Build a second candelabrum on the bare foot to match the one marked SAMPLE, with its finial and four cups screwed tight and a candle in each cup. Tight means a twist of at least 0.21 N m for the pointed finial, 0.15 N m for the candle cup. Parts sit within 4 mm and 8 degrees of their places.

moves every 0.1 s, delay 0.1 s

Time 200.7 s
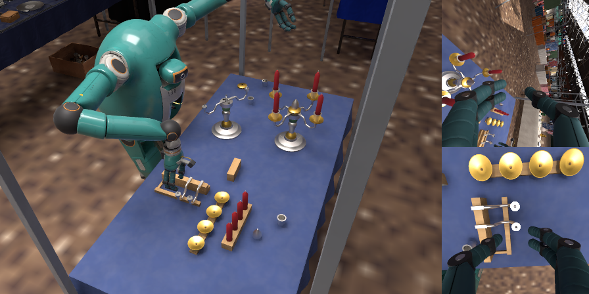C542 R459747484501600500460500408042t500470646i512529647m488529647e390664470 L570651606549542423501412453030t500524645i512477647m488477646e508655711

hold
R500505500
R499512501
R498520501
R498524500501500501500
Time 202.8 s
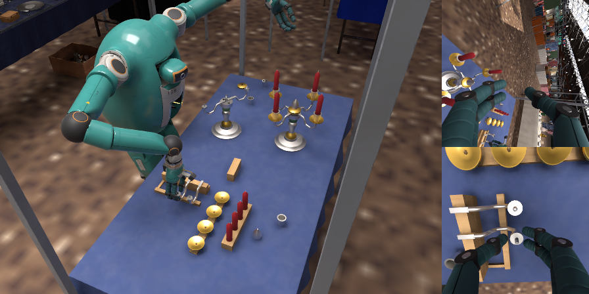C542 R459762484500600501460500408023t500479646i512518647m488520647e393671469 L570651606549542423501412453030t500524645i512477647m488477646e507655711

Rt500505500i500494500m500495500
Rt500505500i500494500m500495500
Rt500501500i500498500m500499500
Rt500510496i500492497m500493497
Rt500519491i500485493m500486494
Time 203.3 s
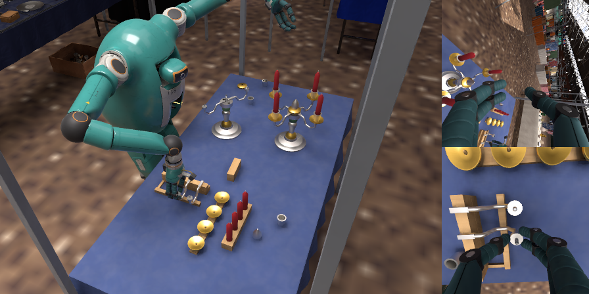C542 R459762484500600500460500408015t500483646i512514648m488516647e393671469 L570651606549542423501412453030t500524645i512477647m488477646e507655711

Rt500525486i500480490m500480491
Rt500524487i500482491m500481492
Rt500524488i500482492m500480492
hold
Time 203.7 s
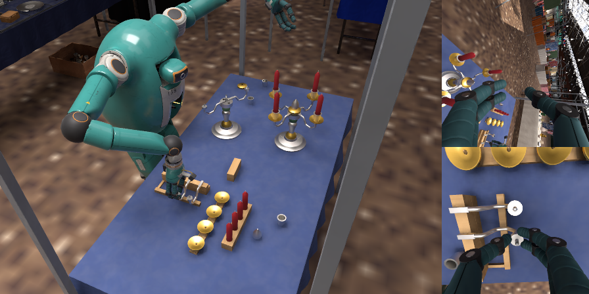C542 R459762484500600500460500408010t500486645i512511646m488515646e393671469 L570651606549542423501412453030t500524645i512477647m488477646e507655711

R500498500
R500496500
R500493500
R499491501
R499488501
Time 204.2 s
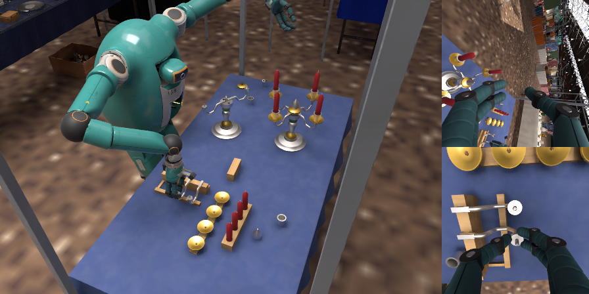C542 R459761484500600500460500408010t500486645i512511646m488515646e393671469 L570651606549542423501412453030t500524645i512477647m488477646e507655711

R499485500
R500484499
R501485500
R500490501
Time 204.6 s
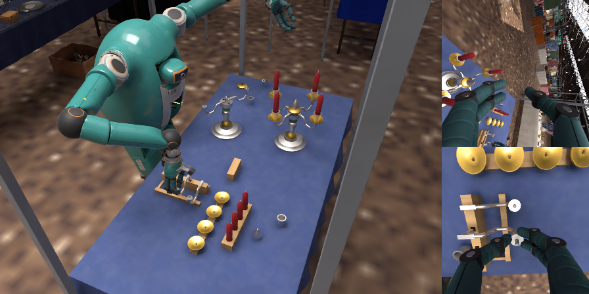C542 R458755484500600500460500408010t500486645i512511646m488515646e391667470 L570651606549542423501412453030t500524645i512477647m488477646e507655711

R499494500
R500496500
hold
R501499501
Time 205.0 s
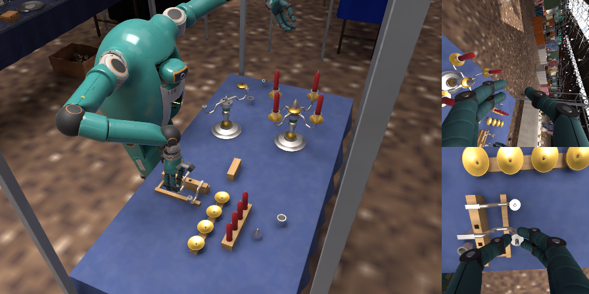C542 R458752485500600500460500408010t500486645i512511646m488515646e390666470 L570651606549542423501412453030t500524645i512477647m488477646e507655711

hold
hold
hold
R506497508500497500500
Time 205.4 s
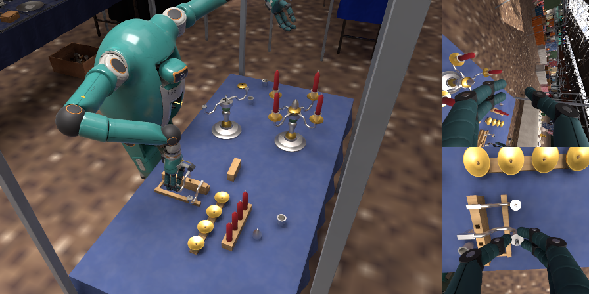C542 R459752485500600500460500408010t500486645i512511646m488515646e390666470 L570651606549542423501412453030t500524645i512477647m488477646e507655711

R513493518500494500500
R520489528500490500500
R526487537500488500500
R529485541500486500500i500484493m500479491
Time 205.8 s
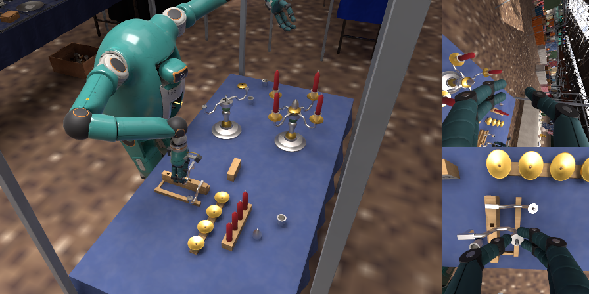C542 R465748494500600500471500404010t500486645i512511646m488515646e396668469 L570651606549542423501412453030t500524645i512477647m488477646e507655711

R530483543500485500500
R531483543500486500500
R531484543500486500500
R531485544500486501500e553506513
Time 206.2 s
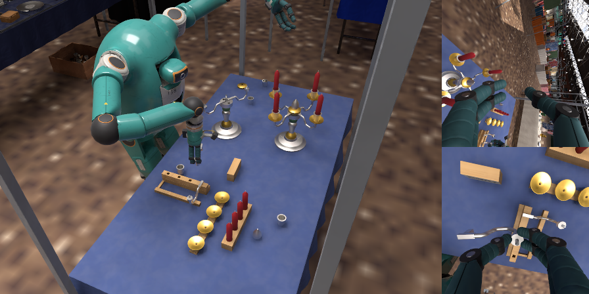C542 R478741513500600500492500400010t500486645i512511646m488515646e414675470 L570651606549542423501412453030t500524645i512477647m488477646e507655711

R531485544500485501500
R532485542500485500500
R532484543500485500500
R531484544500486500500
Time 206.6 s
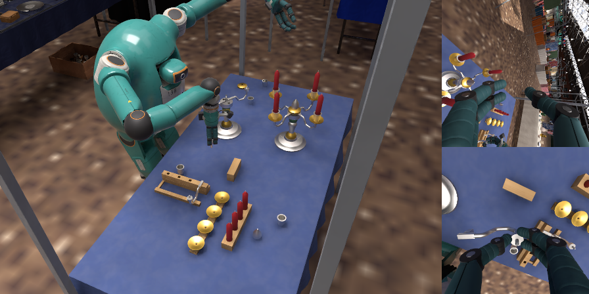C542 R492735532499600499515499401010t500486645i512511646m488515646e437677478 L570651606549542423501412453030t500524645i512477647m488477646e508655711

R531484545500486500500
R531484545500486500500
R531484545500485500500
R529486543500486500500
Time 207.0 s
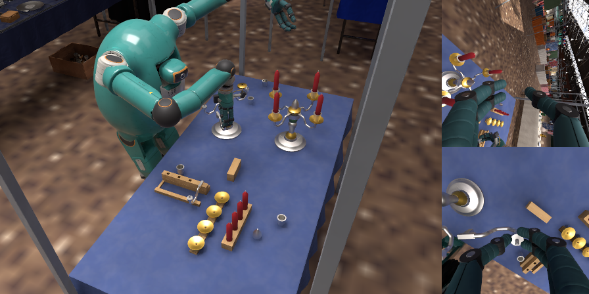C542 R505728551498600498536499407010t500486645i512511646m488515646e457676492 L570651606549542423501412453030t500524645i512477647m488477646e508655711

R527488540500487500500
R524489536500488499500
R521490532500490499500
R517492525501493500500
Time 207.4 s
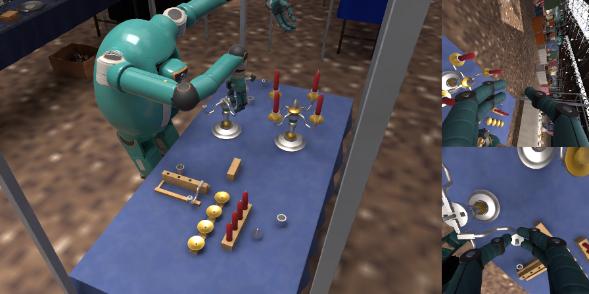C542 R515723567498600497551499414010t500486645i512511646m488515646e471672509 L570651606549542423501412453030t500524645i512477647m488477646e508655711

R513493519501494500500
R509495512500496499500
R506497508500497499500
R504498504
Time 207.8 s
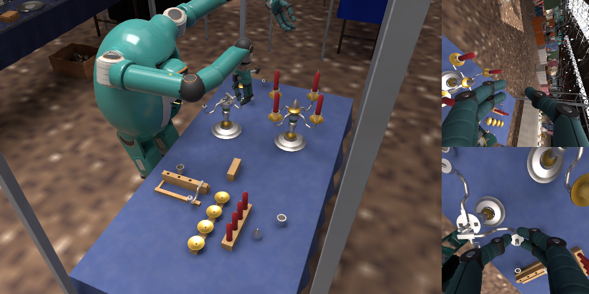C542 R521720576499600497559499419010t500486645i512511646m488515646e475670519 L570651606549542423501412453030t500524645i512477647m488477646e508655711

hold
R500499501
hold
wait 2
R500504500499500500500
